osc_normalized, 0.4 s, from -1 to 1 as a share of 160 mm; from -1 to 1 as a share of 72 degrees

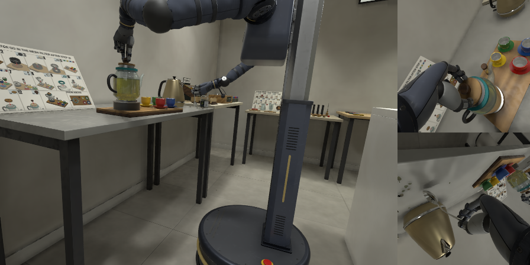R 510 -418 924, 96 -28 -6, 21 83 -52, 0, tips 14 42 124, 24 53 125, 7 53 125, -10 43 56, -22 42 51. L 624 156 1050, 0 0 -100, -76 65 0, 46, tips 15 -16 124, 24 -77 125, 7 -78 126, -10 -40 66, -22 -39 60. Base. Camera -29 1023 931, 31 -93 -19, -94 -33 7

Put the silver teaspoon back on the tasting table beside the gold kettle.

[0.000, 0.000, 0.000, 0.000, 0.000, 0.000, 1.00, 0.000, 0.000, 0.000, 0.000, 0.000, 0.000, 0.000, 0.000, 0.000, 0.000, 0.000, 0.000, 0.000, 0.000, 0.000, -0.008, 0.008, 0.160, 0.000, 0.000, 0.000, 0.04, 0.000, 0.000, 0.000, 0.000, 0.000, 0.000, 0.000, 0.000, 0.000, 0.000, 0.000, 0.000, 0.000, 0.000, 0.000, 0.000, 0.000, 0.000]
